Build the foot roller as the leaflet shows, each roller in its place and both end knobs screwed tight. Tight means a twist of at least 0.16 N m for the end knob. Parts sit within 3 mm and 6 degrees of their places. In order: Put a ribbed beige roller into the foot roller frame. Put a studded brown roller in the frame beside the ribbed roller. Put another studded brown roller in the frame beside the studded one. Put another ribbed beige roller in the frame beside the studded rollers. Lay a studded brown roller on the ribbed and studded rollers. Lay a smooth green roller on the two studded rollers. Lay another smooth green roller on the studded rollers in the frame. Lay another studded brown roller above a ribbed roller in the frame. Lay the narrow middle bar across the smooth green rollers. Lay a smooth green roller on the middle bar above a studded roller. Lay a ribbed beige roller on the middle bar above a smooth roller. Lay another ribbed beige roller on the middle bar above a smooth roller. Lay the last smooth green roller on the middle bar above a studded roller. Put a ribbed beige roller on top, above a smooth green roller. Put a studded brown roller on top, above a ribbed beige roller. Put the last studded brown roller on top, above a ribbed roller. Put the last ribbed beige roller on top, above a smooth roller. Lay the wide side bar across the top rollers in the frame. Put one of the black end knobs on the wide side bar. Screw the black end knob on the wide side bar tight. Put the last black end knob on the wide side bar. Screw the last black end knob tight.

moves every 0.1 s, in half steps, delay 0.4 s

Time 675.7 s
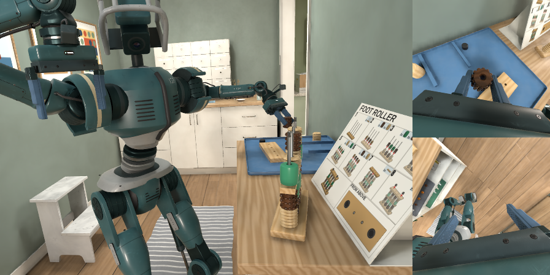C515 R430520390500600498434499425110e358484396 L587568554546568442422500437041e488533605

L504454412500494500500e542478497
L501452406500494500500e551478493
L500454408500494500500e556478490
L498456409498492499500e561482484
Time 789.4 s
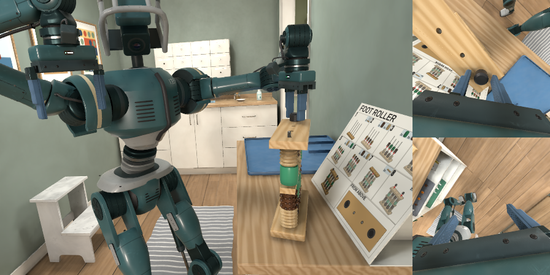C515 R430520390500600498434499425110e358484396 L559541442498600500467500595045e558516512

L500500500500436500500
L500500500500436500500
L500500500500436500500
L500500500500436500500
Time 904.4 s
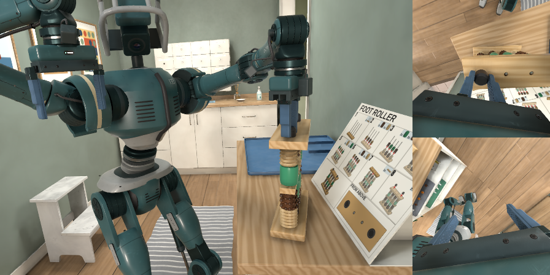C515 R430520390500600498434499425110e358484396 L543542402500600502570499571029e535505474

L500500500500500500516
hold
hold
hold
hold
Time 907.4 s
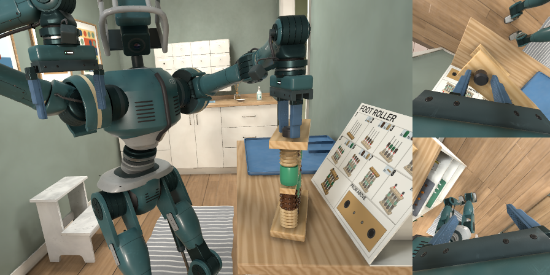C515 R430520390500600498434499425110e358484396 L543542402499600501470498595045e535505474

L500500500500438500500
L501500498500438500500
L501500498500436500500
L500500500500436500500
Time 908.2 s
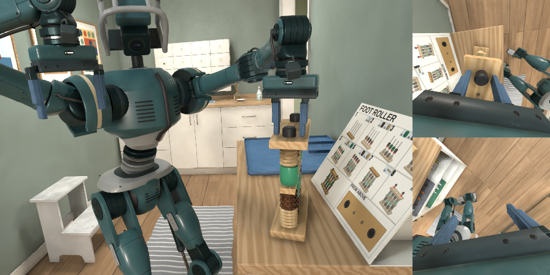C515 R430520390500600498434499425110e358484396 L544542401498600500406498533045e535505474

L500500500500436500500
L500500500500436500500
L500500500500436500500
L500500500500448500500
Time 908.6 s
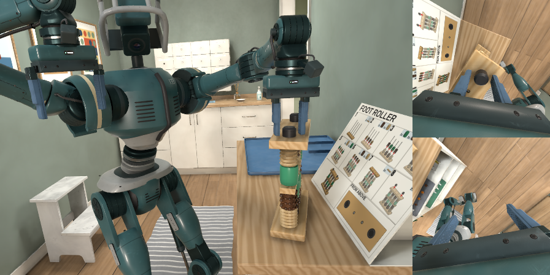C515 R430520390500600498434499425110e358484396 L544542402498600499401498487045e535504475

hold
L500500500500494500500
hold
hold
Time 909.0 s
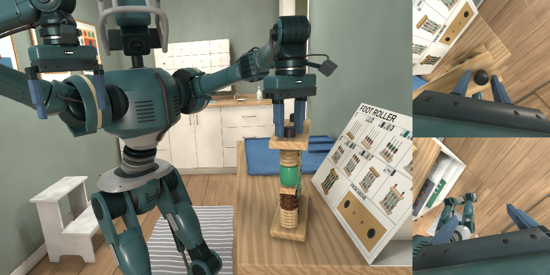C515 R430520390500600498434499425110e358484396 L544542402499600498414498449045e536504475

L498500499
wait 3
L500500500500500500496
hold
L500500500500500500496
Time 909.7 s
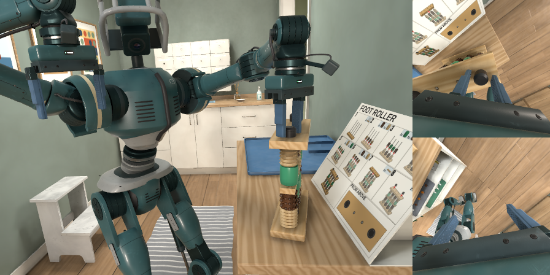C515 R430520390500600498434499425110e358484396 L544541402499600498420498440045e536504475

hold
L500500500500500500496
hold
L500500500500500500496
hold
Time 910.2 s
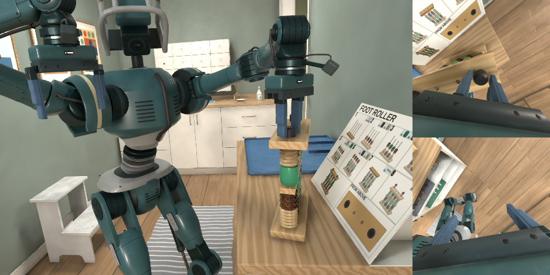C515 R430520390500600498434499425110e358484396 L544541402499600498420498440038e536504475

L498500499500500500496
hold
hold
hold
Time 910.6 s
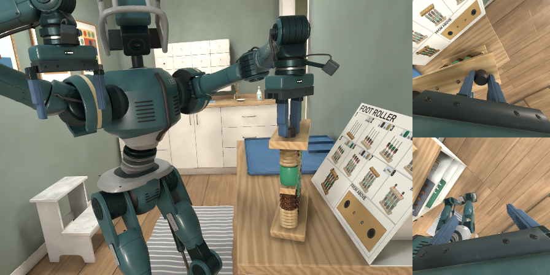C515 R430520390500600498434499425110e358484396 L544541402499600498420498440030e536504475

L500500500
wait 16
L500500500500518500500
L500500500500550500500
L500500500500574500500
L500500500500582500500
L500500500500582500500
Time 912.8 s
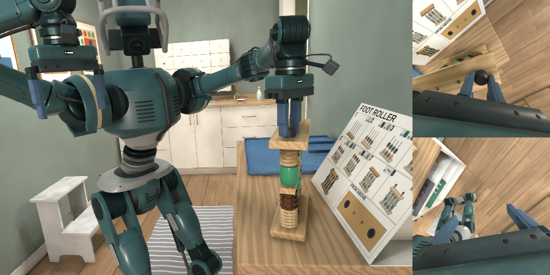C515 R430520390500600498434499425110e358484396 L544541402499600498418498443029e536504475

L500500500500584500500
L500500500500582500500
L500500500500584500500
L500500500500584500500
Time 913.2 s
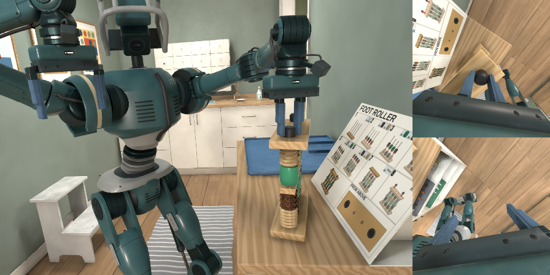C515 R430520390500600498434499425110e358484396 L544541402498600499400498495029e535504475

L500500500500582500500
L500500500500582500500
L500500500500584500500
L500500500500582500500
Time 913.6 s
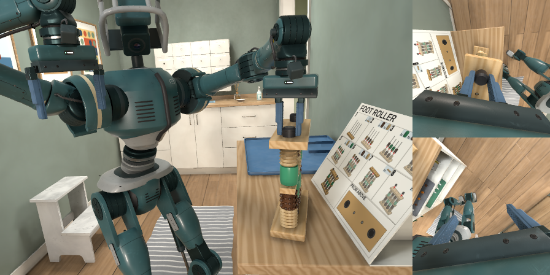C515 R430520390500600498434499425110e358484396 L544541401498600500415498553029e535505474

L500500500500582500500
L500500500499584502500
L500500500499584502500
L500500500500582500500
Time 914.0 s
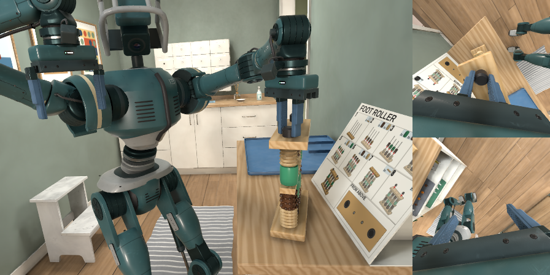C515 R430520390500600498434499425110e358484396 L543542401499600501453498588029e534505474

L500500500498582499500
L498500499500584500500
L498500499500584500500
L500500500500582500500
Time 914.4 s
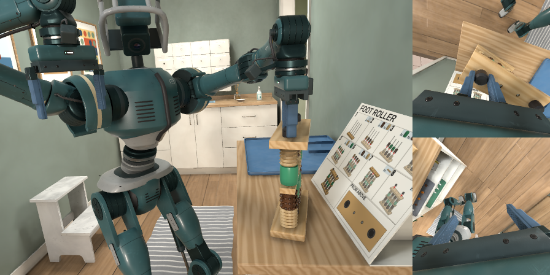C515 R430520390500600498434499425110e358484396 L543542402499600502518498598029e534505474

L500500500500564500500
L500500500500534500500
hold
hold
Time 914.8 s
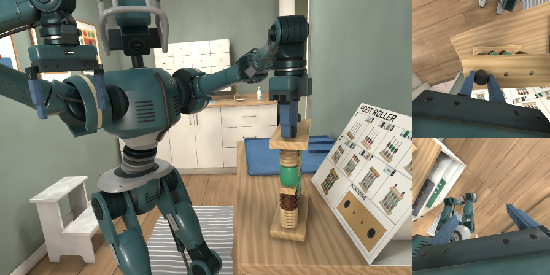C515 R430520390500600498434499425110e358484396 L543542402501600502570498571029e535505474

L500500500500498500516
hold
hold
hold
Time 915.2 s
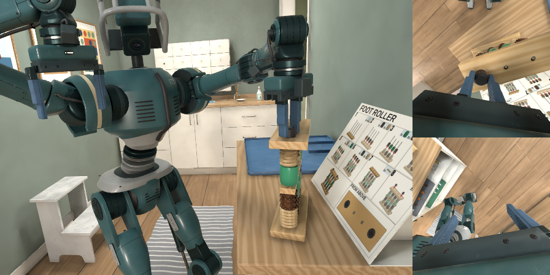C515 R430520390500600498434499425110e358484396 L543542402501600502580498560029e535505474

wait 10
L500500500500500500496
hold
hold
L498500499500500500496
hold
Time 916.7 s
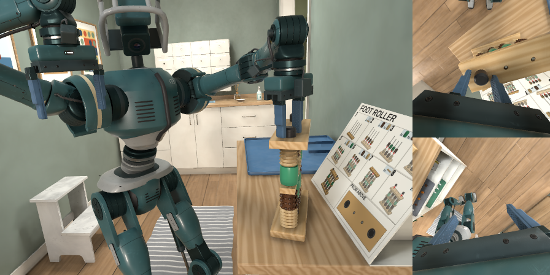C515 R430520390500600498434499425110e358484396 L543542402501600502580498561045e535505474

L500500500500500500496
hold
L500500500500500500496
hold
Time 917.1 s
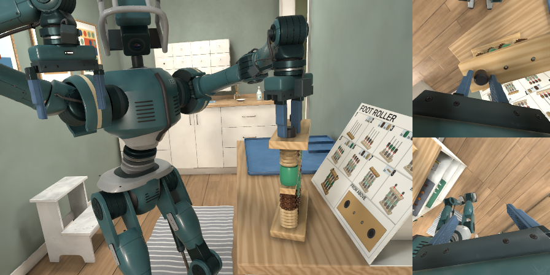C515 R430520390500600498434499425110e358484396 L543542402501600502580498561037e535505474

L500500500500500500496
hold
hold
hold
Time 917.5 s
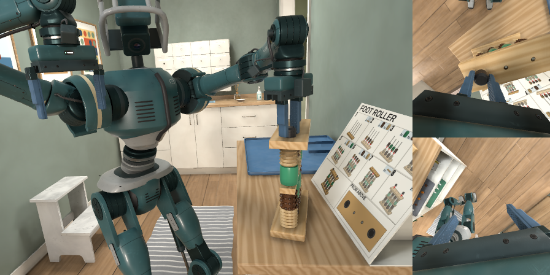C515 R430520390500600498434499425110e358484396 L543542402501600502579498561030e535505474

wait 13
L500500500500500500516
hold
hold
hold
hold
hold
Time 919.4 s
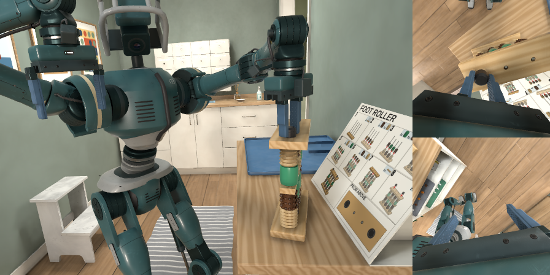C515 R430520390500600498434499425110e358484396 L543542402501600502579498561036e535505474

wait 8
L500500500500486500500
L500500500500462500500
L500500500500442500500
L500500500498436499500
L500500500498436499500
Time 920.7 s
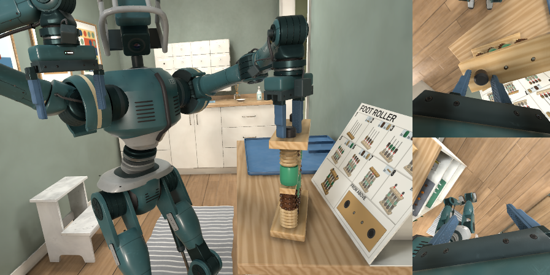C515 R430520390500600498434499425110e358484396 L543542402501600502579498561045e535505474

L500500500500436500500
L500500500500436500500
L500500500498436499500
L500500500498436499500
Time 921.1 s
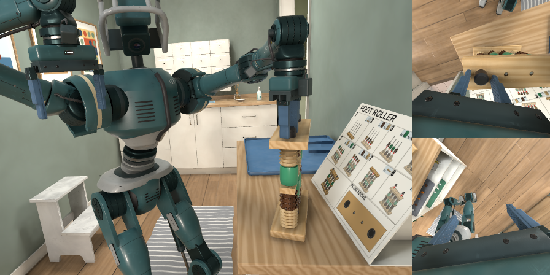C515 R430520390500600498434499425110e358484396 L543542402501600502554498584045e535505474

L500500500500436500500
L500500500500436500500
L499500502498436499500
L500500500498436499500
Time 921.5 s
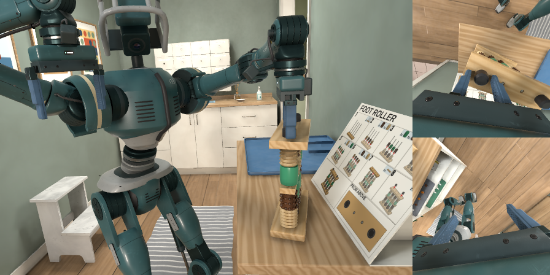C515 R430520390500600498434499425110e358484396 L543542402501600501504499600045e535505474

L500500500500436500500
L501500498500436500500
L500500500498436499500
L500500500498436499500
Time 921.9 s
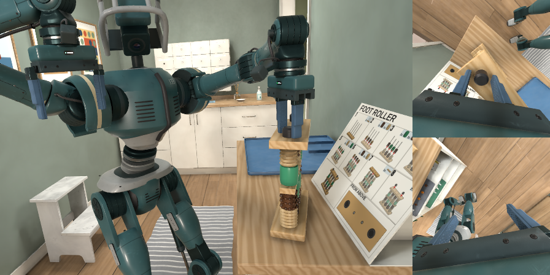C515 R430520390500600498434499425110e358484396 L543542402501600501459499591045e535505474

L500500500500438500500
L500500500500438500500
L500500500498436499500
L500498500498434499500
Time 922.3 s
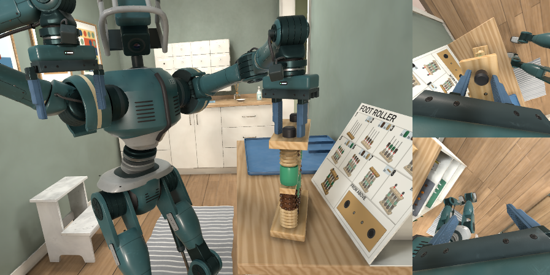C515 R430520390500600498434499425110e358484396 L543542401501600501422500563045e535505474

L500498500500436500500
L500500500500436500500
L500502500498436499500
L500500500498436499500
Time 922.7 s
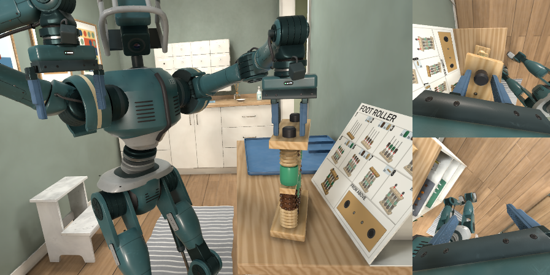C515 R430520390500600498434499425110e358484396 L544542401501600500402501522045e535504474

L500500500500436500500
L500500500500436500500
L500500500500450500500
L500500500500476500500
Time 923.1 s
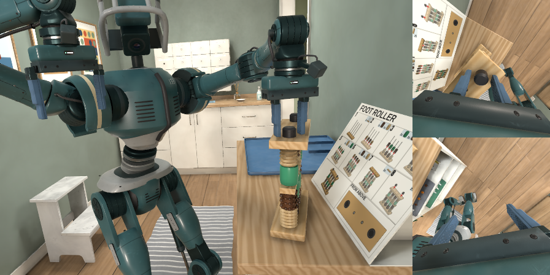C515 R430520390500600498434499425110e358484396 L544542402501600500403501475045e535504475

L500500500500494500500
hold
hold
hold
